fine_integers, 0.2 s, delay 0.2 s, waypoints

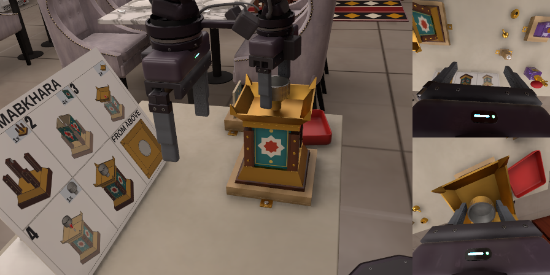R 420 76 957, -3 0 -100, -25 -97 1, 68. L 495 332 1021, 0 0 -100, 0 100 0, 110. Camera 297 763 1296, 31 -79 -53, -94 -32 -8
41958,7595,95737,31098,-3994,-385,6765,49452,33239,102088,5,-31395,28,11000

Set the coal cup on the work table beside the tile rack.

41843,7519,95734,30429,-7625,-406,6765,49479,33205,102077,6,-31405,12,11000
